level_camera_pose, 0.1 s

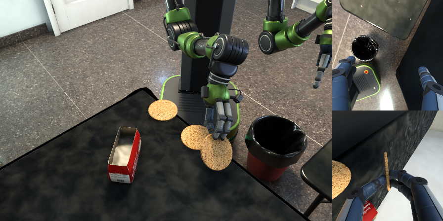R 137 608 496, -3 50 -86, 41 -78 -47, 2, tips 0 -10 145, 12 10 146, -12 10 146. L 514 602 756, 4 99 -13, -50 -10 -86, 126, tips 0 75 145, 12 -74 147, -12 -74 147. Camera 704, 0 72 70, 100 0 0
R534652374497550414541422453002t500500500i500500500m500500500 L629651439504599487450490414126t500500500i500500500m500500500

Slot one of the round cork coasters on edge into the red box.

R530650374505554416558430458000t500505498i500495498m500495498
